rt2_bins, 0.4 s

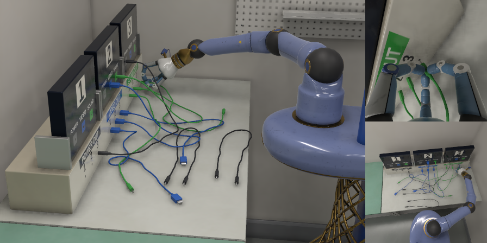R 684 -416 840, 82 1 -58, -58 -1 -82, 8, tips 0 -11 132, 11 5 132, -11 5 131. Base. Camera 300 1646 1645, 10 -90 -42, -99 -12 1

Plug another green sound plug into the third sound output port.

0 134 128 128 127 127 128 255 128 128 128 128 128 128 127 128 129 128 128 128
